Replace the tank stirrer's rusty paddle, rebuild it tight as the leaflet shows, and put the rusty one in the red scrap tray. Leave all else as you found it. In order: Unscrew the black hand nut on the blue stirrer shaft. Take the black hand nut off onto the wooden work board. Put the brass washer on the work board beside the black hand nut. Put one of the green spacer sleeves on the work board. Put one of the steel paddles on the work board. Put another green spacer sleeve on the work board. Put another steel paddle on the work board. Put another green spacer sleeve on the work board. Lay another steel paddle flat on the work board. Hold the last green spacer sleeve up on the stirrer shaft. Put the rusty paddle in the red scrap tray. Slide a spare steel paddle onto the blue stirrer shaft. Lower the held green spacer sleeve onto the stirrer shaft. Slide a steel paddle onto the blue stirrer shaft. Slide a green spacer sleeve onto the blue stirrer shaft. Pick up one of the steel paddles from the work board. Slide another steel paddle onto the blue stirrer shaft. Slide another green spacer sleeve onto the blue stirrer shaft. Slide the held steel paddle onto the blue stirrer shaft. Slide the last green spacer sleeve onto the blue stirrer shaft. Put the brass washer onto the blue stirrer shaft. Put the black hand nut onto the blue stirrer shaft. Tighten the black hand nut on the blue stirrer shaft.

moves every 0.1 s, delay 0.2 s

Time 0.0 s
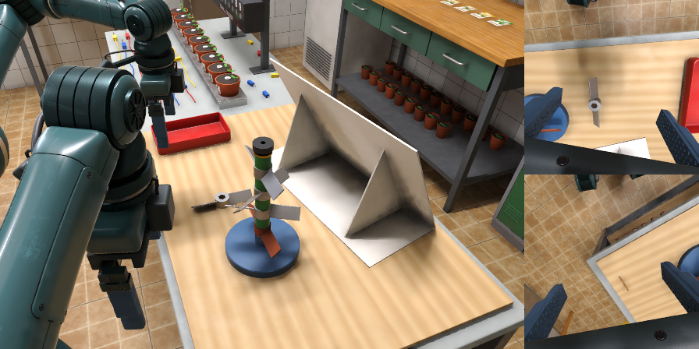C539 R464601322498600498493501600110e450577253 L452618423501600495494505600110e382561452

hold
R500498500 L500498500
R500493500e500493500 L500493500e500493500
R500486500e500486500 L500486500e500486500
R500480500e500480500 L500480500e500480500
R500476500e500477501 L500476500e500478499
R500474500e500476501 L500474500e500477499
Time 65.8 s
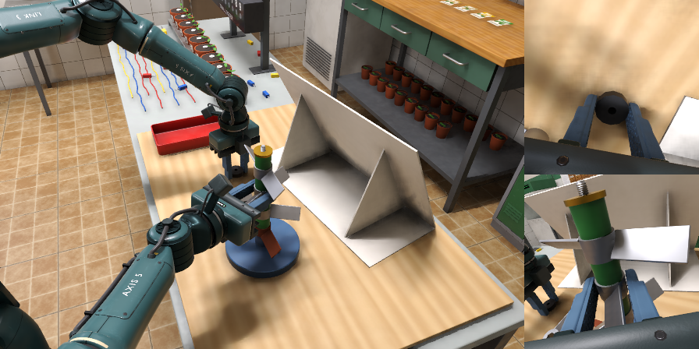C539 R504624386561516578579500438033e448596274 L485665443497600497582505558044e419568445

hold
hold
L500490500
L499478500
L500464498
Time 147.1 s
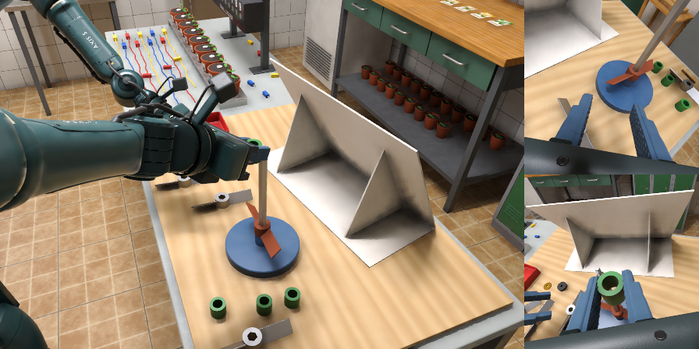C539 R500593371553549569579501438025e448528271 L475632407575557466463492407044e385553461

R498501488 L515505482501506500500
R497501490 L513505485501506500500
R498501488 L515506484502507500500e539482482
R497501485 L518510481504509501504e547479474
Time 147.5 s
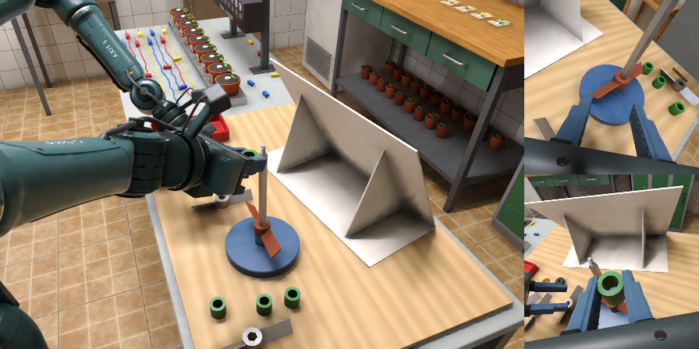C539 R499593365553549569579501438025e448528265 L483635398570558459453494412044e397553457

R497501483 L519513480506509501500e550479467
R496500483 L518514483508508501497e548481463
R497500487 L514512489508506500500e536485468
R498500491 L509508494506504500500e522491478
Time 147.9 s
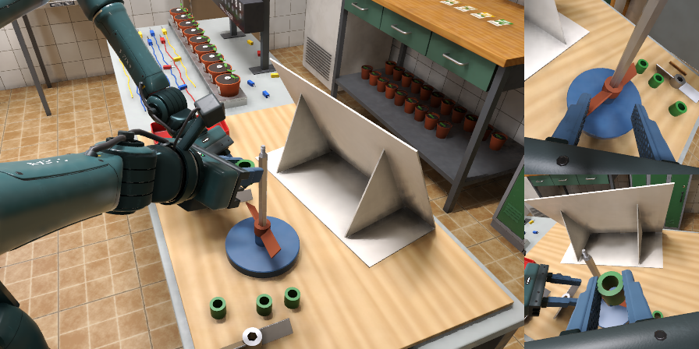C539 R497594359553549569579501438025e447528259 L489639391565561455444499417048e417545445

R499501496 L504504498503502500500
hold
hold
hold
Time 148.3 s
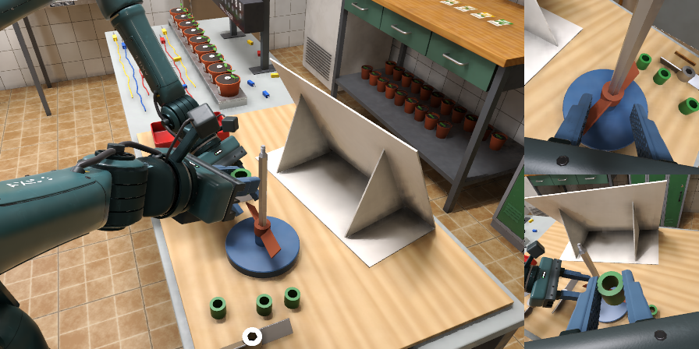C539 R497593356553549569579501439025e447528256 L493642389562564456439505421046e423542439

hold
L500499503
L501497510502499499500
L503493522504497498500e493491504
L504488535505495498500
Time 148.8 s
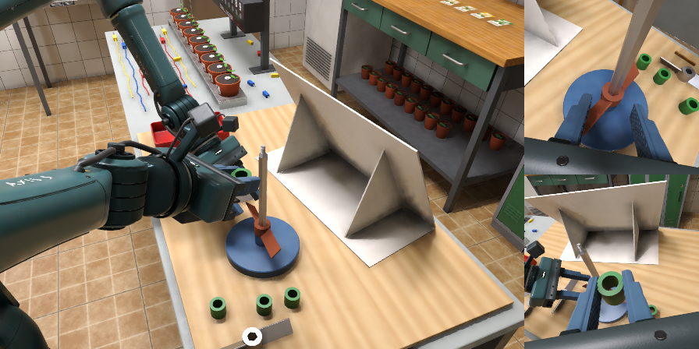C539 R497593356553549569579501438025e447528256 L493642390563565456440505420046e422542440

L504483548506493497500e479486512
L501480559507491497500
R500500500 L497477566508489497500
L493476569507488497500e464487517
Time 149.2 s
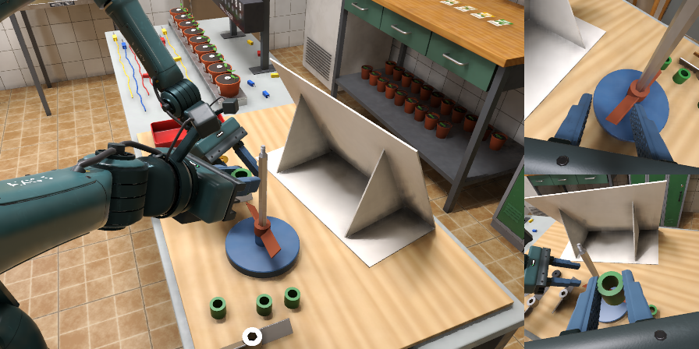C539 R497594356553549569579501438025e447528256 L494637406568565467446514417046e414537444

L488479569506487497500
L484482565505487498500
L480487560504487498500e458501517
L478492552502488499500e461507516
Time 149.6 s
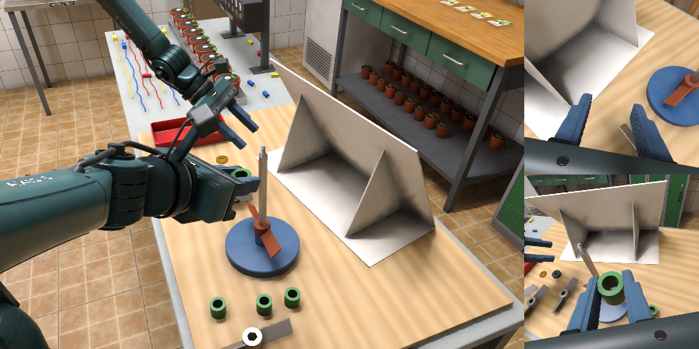C539 R497594356553549569579501439025e447528256 L491627435575564485463523410046e397533452

L478498542500490500500
L480502533499491500500e470512510
L483506523498493500500
L486507516498495500500e480514507
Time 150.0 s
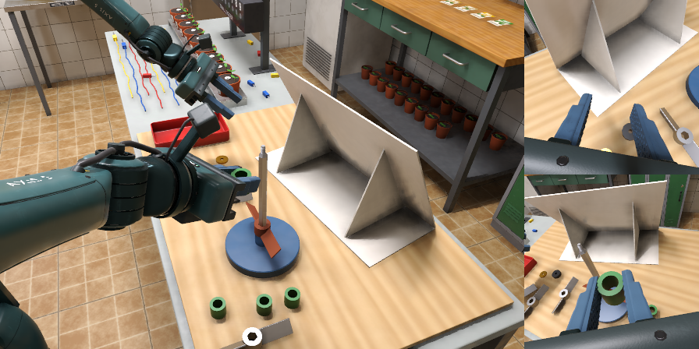C539 R497594356553549569579501439025e447528256 L482625454577564499477526406046e382537458

L490507511498496501500e485512505
L493506506
L496504503499499500500
L499501501
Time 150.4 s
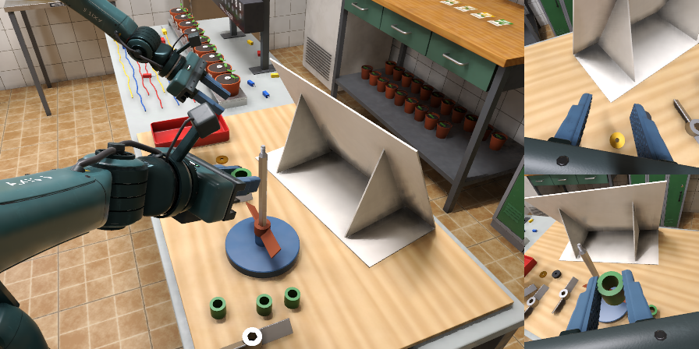C539 R497594356553549569579501438025e447528256 L477628460577564502484523404046e375542460

hold
hold
L500500500
hold
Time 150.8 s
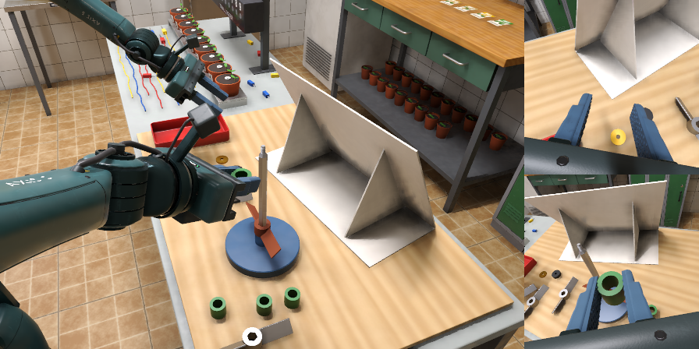C539 R497594356553549569579501438025e447528256 L476628461577564502485522404046e374543460

hold
L498502500499499500500
L497504501e498503501
L495507501498498501500e494509503
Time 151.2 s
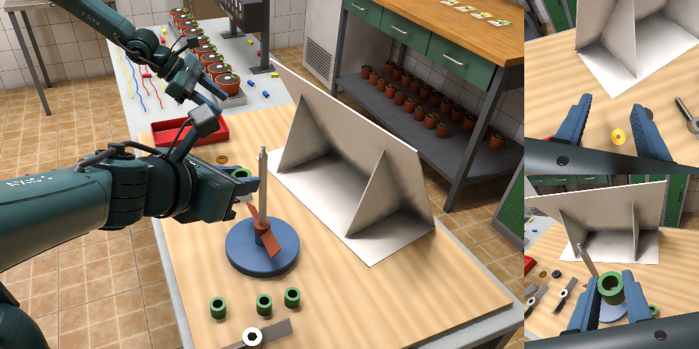C539 R497594356553549569579501438025e447528256 L476628461577564502485522404046e374543460

L495509500497498501500e491514504
L494512497496498501500e490518504
L495516493496499500500e491522504
L498518486495500501500e493526503
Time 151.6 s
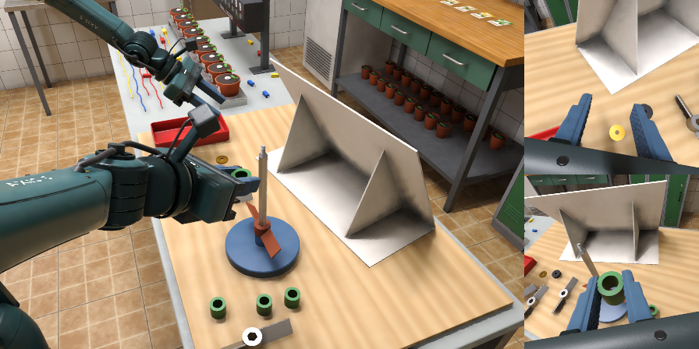C539 R497594356553549569579501438025e447528256 L473632461576565502487518402046e371549462

L501519480494501501500
L504520473493503501500
L508521466493505501500
L512518458493507501500e507535499
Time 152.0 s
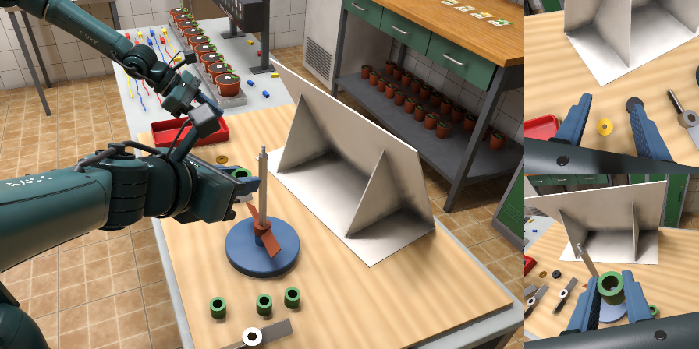C539 R497594356553549569579501438025e447528256 L473640452575566495485509402046e369560463

L516515451494509501500
L520510442495511500500e521529496
L520509438496512500500e526526494
L520502443498513499500e527519493
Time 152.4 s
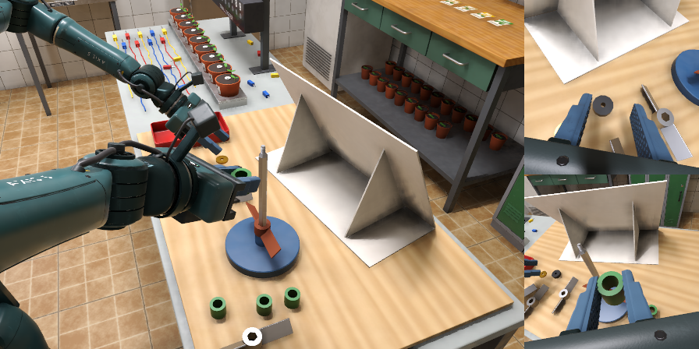C539 R497594356553549569579501438025e447528256 L479646435573566482475501403046e374574462

L519499443499514500500e529517492
L517495447500513499500e529512492
L515493451501512499500e528508492
L512493456502512499500
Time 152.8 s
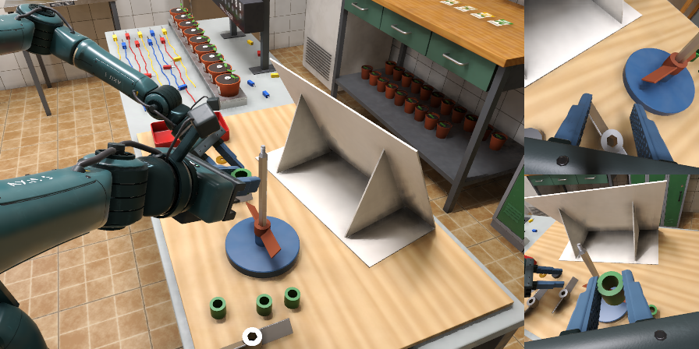C539 R497594356553549569579501438025e447528256 L486647411569565467458499409046e386581458

L509493463502510499500e522503493
L507494471502508498500
L505494479502506498500e514498496
L503496486501504499500
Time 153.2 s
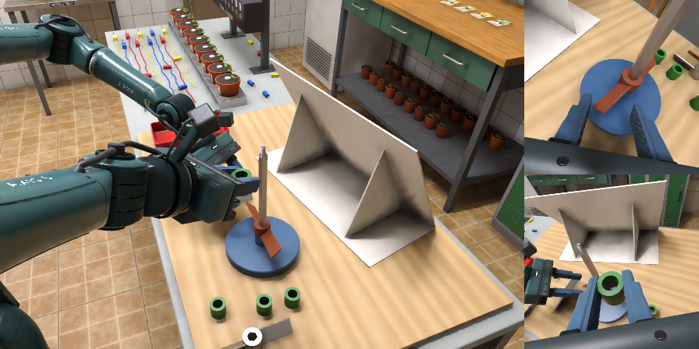C539 R497594356553549569579501438025e447528256 L491644394564565458444502417046e395583455

hold
L500500499500501500500
hold
L500500500
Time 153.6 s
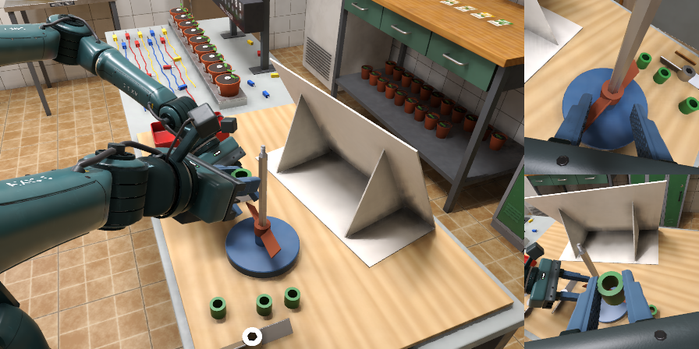C539 R497594356553549569579501438025e447528256 L492643389563564456440504420046e398583454

hold
L501501499
L503503497
L506506495500500500503
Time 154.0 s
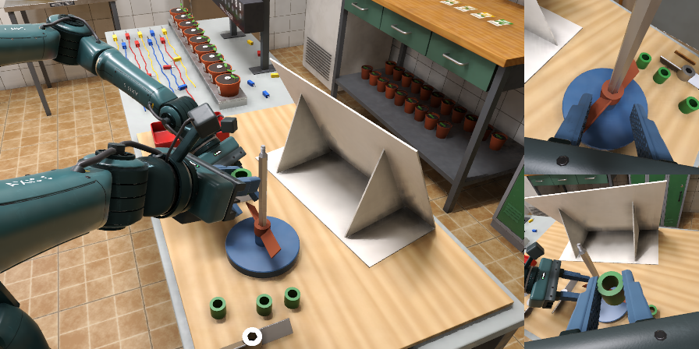C539 R497594356553549569579501438025e447528256 L492643389563564456440504420046e398583454

L509509493
L510511493500500500497
L510512493
L510512493500500500494
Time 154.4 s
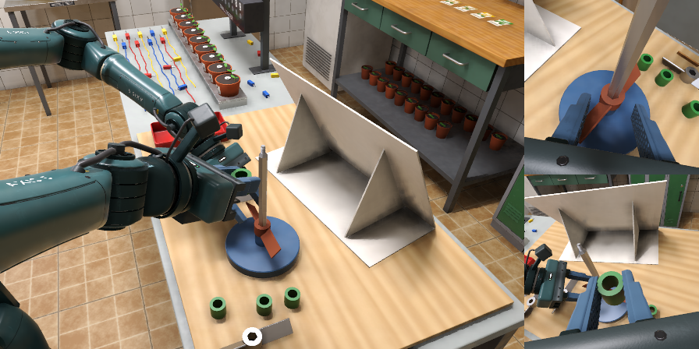C539 R497594356553549569579501438025e447528256 L495646386563564456439504421048e402586452

L509511492
L508509493
L505507496
L503504498
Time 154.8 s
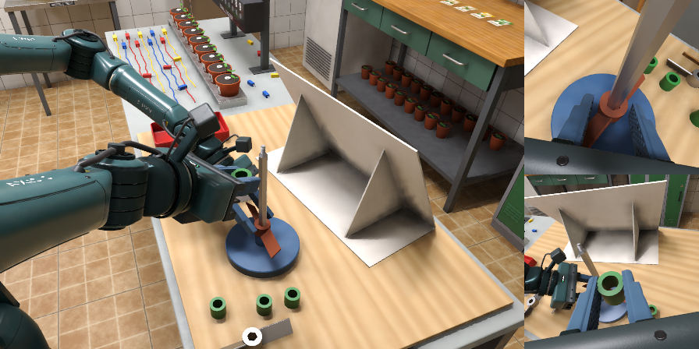C539 R497594356553549569579501438025e447528256 L499651383562564455439504421042e406589449

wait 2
L500500500
hold
L500500499500500500496
L501499498
L501499497500500500493
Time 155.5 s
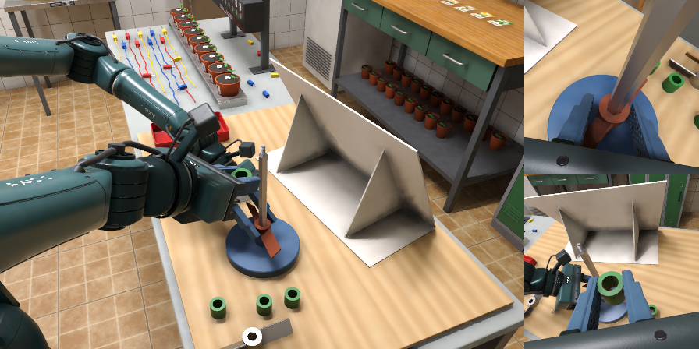C539 R497594356553549569579501438025e447528256 L500652383563564456439504421042e406590448

hold
hold
hold
L500500500500500500466
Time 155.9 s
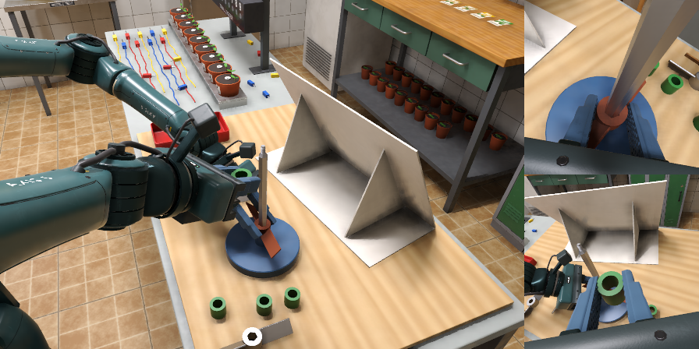C539 R497594356553549569579501438025e447528256 L500652382563564456439504421034e407590447

hold
hold
hold
hold
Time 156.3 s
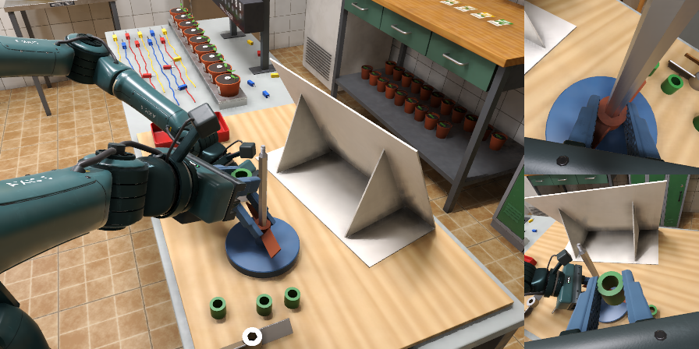C539 R497594356553549569579501438025e447528256 L500652382563564456439504421029e407590447

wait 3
L500498500
L500496500
L500493500
L499490499500500500500
L499487499
L500484499
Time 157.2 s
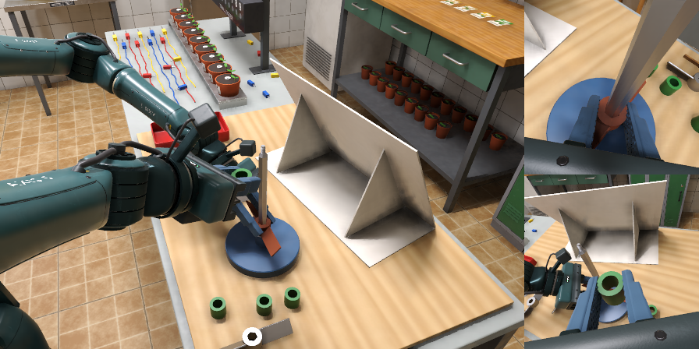C539 R497594356553549569579501438025e447528256 L500649382562564456440504420029e407589448

L500480498
L501477498
L500477499
L500477499
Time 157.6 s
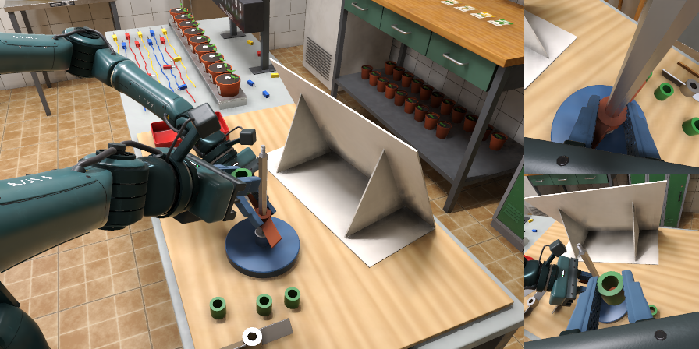C539 R497594356553549569579501438025e447528256 L500641382562565456440504420029e406586449

L499477499
L499476499e499488504
L499475499
L499476499
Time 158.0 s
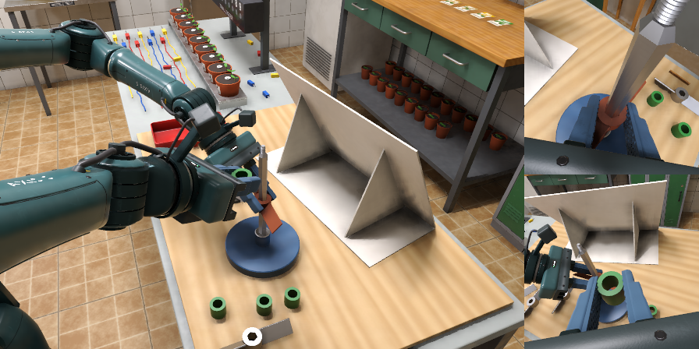C539 R497594356553549569579501438025e447528256 L500633382562564456440504420029e406583451

L499477499
L499477499
L499477499
L500478500
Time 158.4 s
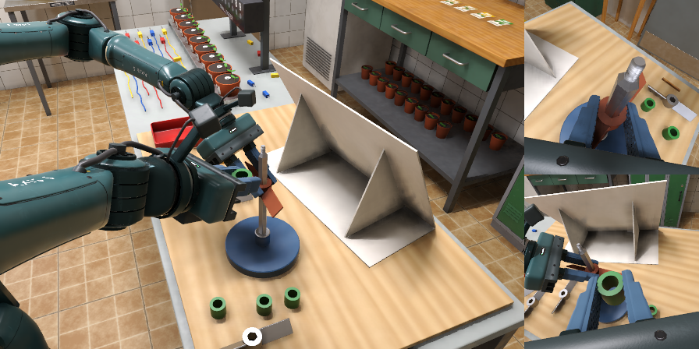C539 R497594356553549569579501438025e447528256 L500623382562565456440504420029e406579452

L500477500
L500477501
L500476501
L500476501
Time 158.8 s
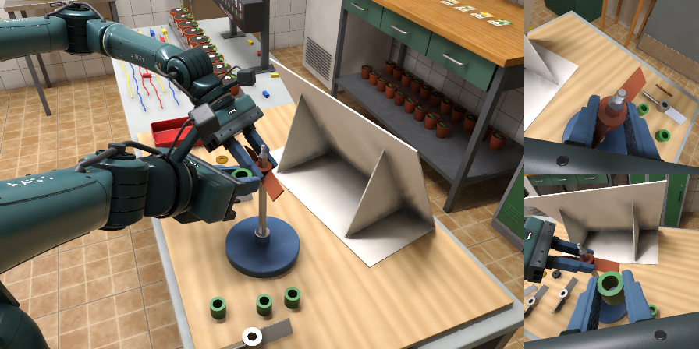C539 R497594356553549569579501438025e447528256 L500614382562564456439504421029e406576452

L500476501
L499477500
L500477500
L500477500
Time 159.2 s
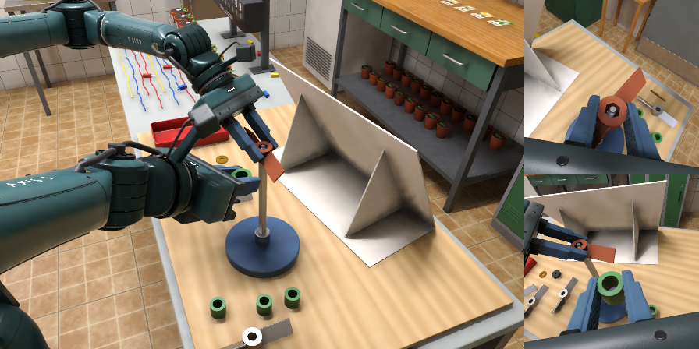C539 R497594356553549569579501438025e447528256 L500604382562565456439504421029e406573453

L500481500
L500487499
L500492499
hold
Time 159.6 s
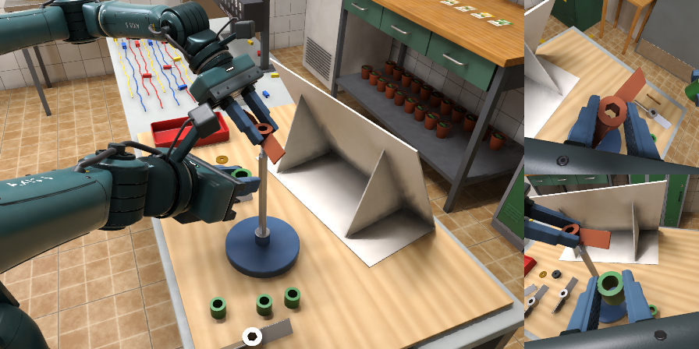C539 R497594356553549569579501438025e447528256 L500596382562564456439504420029e407571453

hold
hold
L497500505500499500500
L493500510500498500500
L488500516500497500500
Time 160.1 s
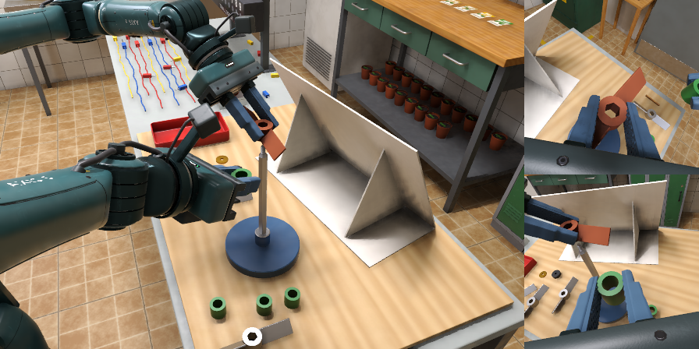C539 R497594356553549569579501438025e447528256 L500596382563565456440504420029e407571453

L485501520500496500500
L484500522500496500500
L484499522500496500500
L484499522500496500500
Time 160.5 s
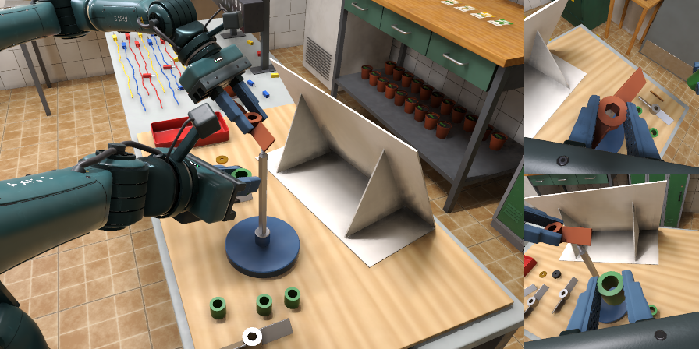C539 R497594356553549569579501438025e447528256 L494596390565564460444504417029e398569457

L485499523500496500500
L485499523500496500500
L485499522500496500500
L487499516500497500500
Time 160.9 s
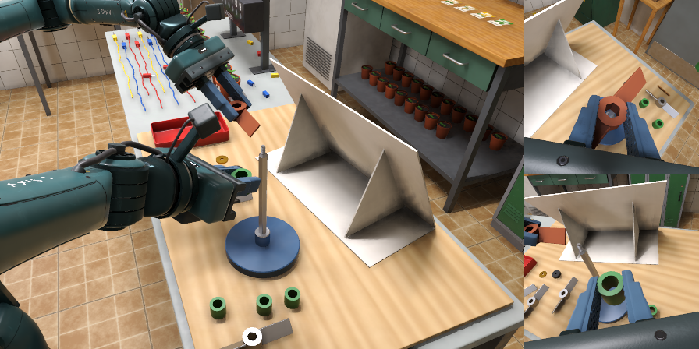C539 R497594356553549569579501438025e447528256 L488596400567564464449504414029e387567461

L491499510500498500500
L496499504
hold
hold
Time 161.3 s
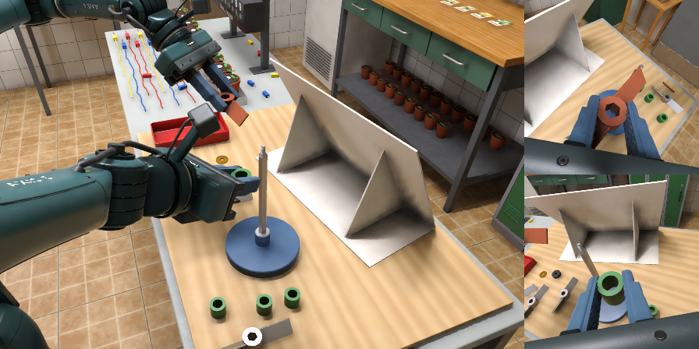C539 R497594356553549569579501438025e447528256 L484595405568564466452504412029e381565462

L500501498498501500500
L498503497496502500500
L497506496493503500500
L496507496491504499500
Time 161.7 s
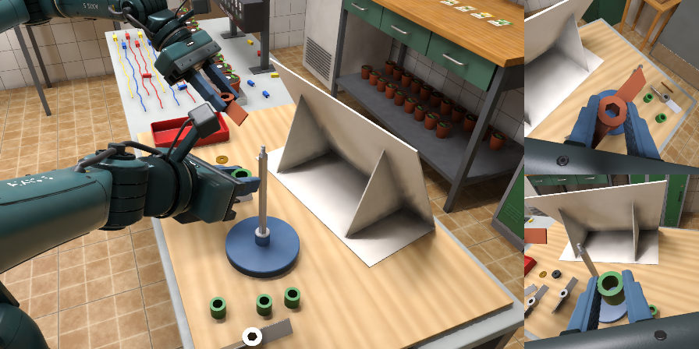C539 R497594356553549569579501438025e447528256 L484596404568563462450501413029e381565462

L497506497490503498500
L498505499490501498500
L500504502490500498500
L501503506491499497500
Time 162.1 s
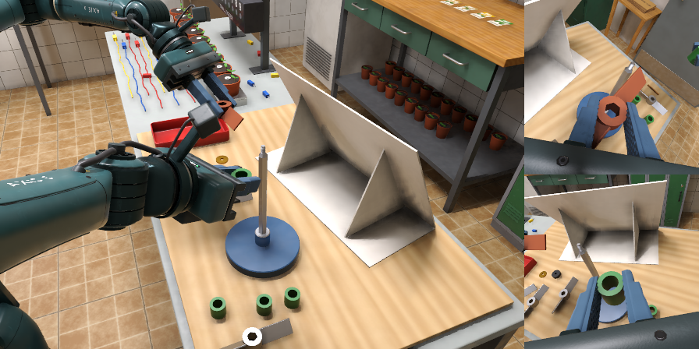C539 R497594356553549569579501438025e447528256 L483598402567556452447491415029e378565462

L502503509491497496500
L503503511491495496500
L504504515492493497500
L505505518494492497500
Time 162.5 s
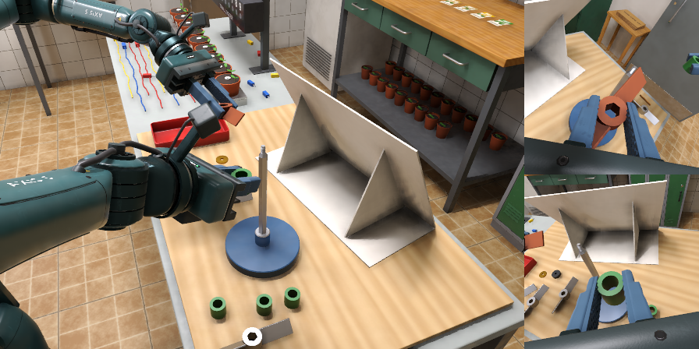C539 R497594356553549569579501438025e447528256 L484600405572546448450482415029e375565462

L505506520495491497500
L505507523495491498500
L504508525496490498500
L503508525498490499500
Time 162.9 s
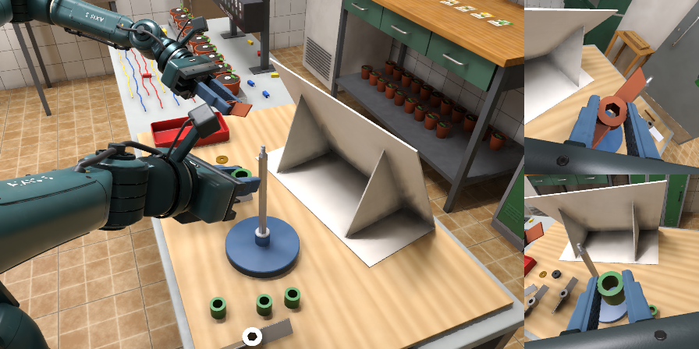C539 R497594356553549569579501438025e447528256 L487602415580539455462476411029e372564463

L502509525499490499500
L501510525499490500500
L500511525499490500500
L498511524500490500500
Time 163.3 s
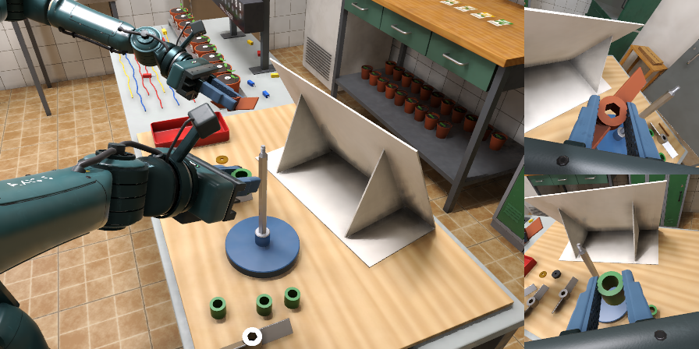C539 R497594356553549569579501438025e447528256 L488606426587537466475474407029e370563463

L498511524500490501500
L498511524500490502500
L497513525501490502500
L496514525502491502500
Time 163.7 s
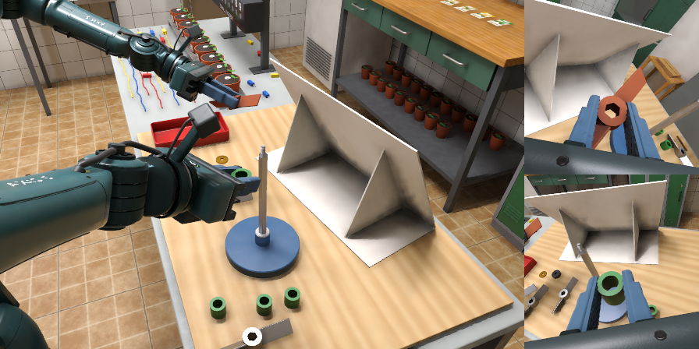C539 R497594356553549569579501438025e447528256 L488611435590538478487474404029e368562463

L495513523502491502500
L493514523501491502500
L491514523501492503500
L490514523502492503500
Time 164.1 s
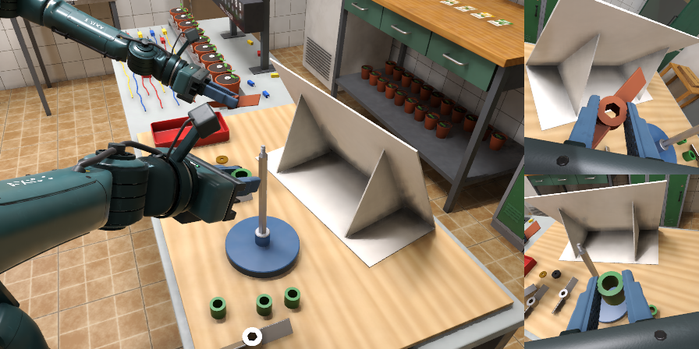C539 R497594356553549569579501438025e447528256 L486617445590542491501476403029e367561463

L490514522502492503500
L489514521502492504500
L488514521502492505500
L487514520502492505500e496498500
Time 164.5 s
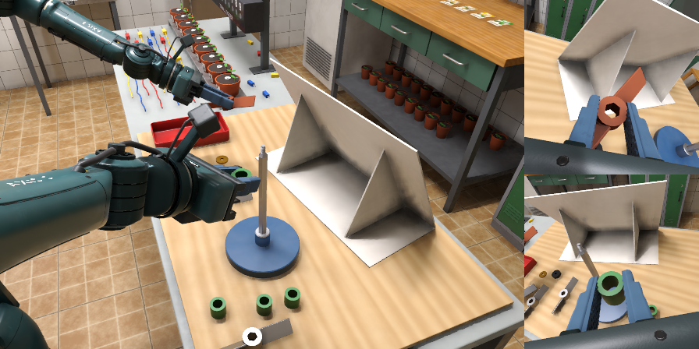C539 R497594356553549569579501438025e447528256 L481624456588547504515479403029e365560463

L487514519502492505500
L487514519503492505500
L487513519503493505500
L487512519502493505500
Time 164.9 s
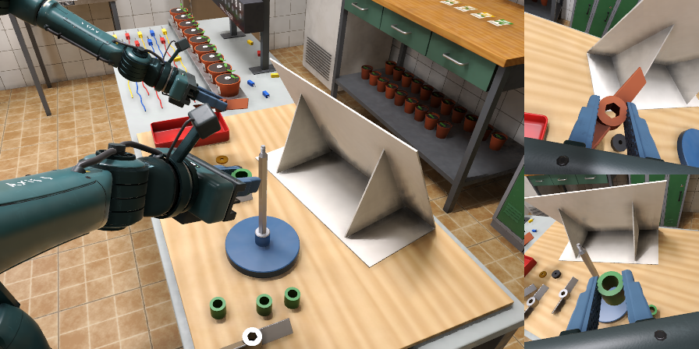C539 R497593356553549569579501438025e446528256 L477629463584553514526484405029e364559462

L486512519502493505500
L485513518502493506500
L484514517502494506500
L483513516502494506500
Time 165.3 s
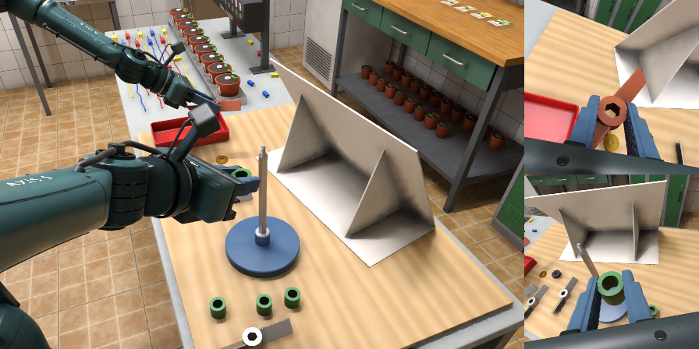C539 R497594356553549569579501438025e446528256 L470636472577559525538490408029e364558462

L482513515502494507500
L481513514502494507500e497500500
L481514514502494507500
L481512514501494507500
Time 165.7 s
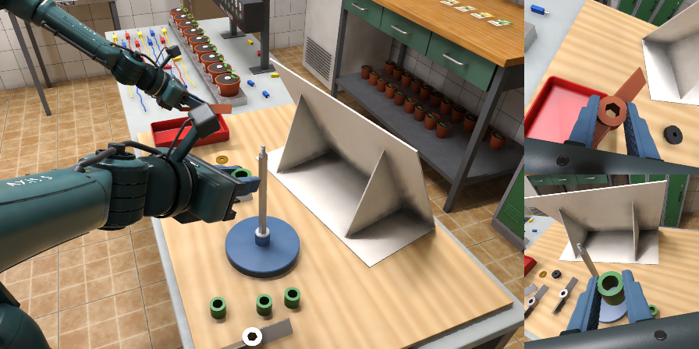C539 R497594356553549569579501438025e446528256 L462642479568565533546496412029e363557462

L480513513501494507500
L480512513502495507500
L484510511501496505500
L489505508501497503500
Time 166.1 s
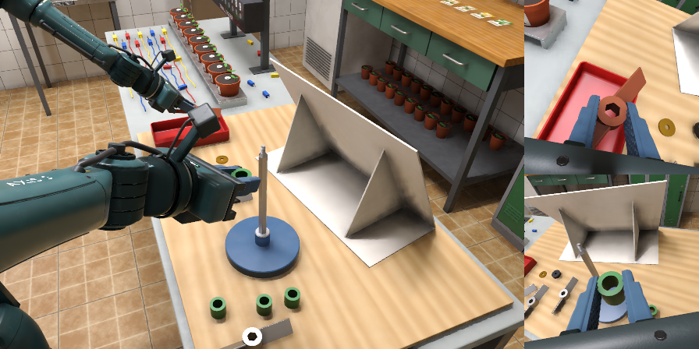C539 R497594356553549569579501438025e446528256 L455647484559571539553502415029e362556462

L494502503
L498500500500500501500
hold
hold
